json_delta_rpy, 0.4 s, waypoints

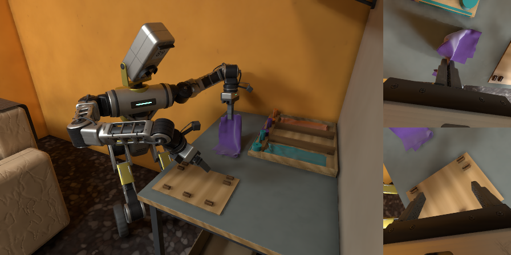R 509 64 850, -14 60 -79, 97 22 0, 100. L 289 362 880, 14 -4 -99, 56 -82 11, 4. Base. Camera 1123 -258 1321, -81 40 -44, 45 89 -1

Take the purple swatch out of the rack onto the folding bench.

{"left": {"position": {"x": -38.2, "y": 70.0, "z": -74.4}, "rotation": {"roll": -1.8, "pitch": 2.5, "yaw": 0.2}, "grip": 0.05}, "base": {"forward": -0.1, "left": 0.1, "turn_left": 0.0}}
